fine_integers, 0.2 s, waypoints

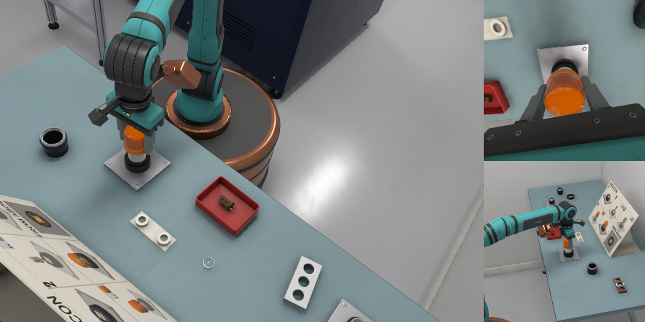R 554 355 89, 0 0 -100, 31 -95 0, 56. Camera 876 900 854, -49 -38 -78, -74 65 15
55395,35483,8871,-31000,-4909,-56,5630

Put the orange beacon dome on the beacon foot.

55470,35381,8126,-31002,-4906,-49,5044
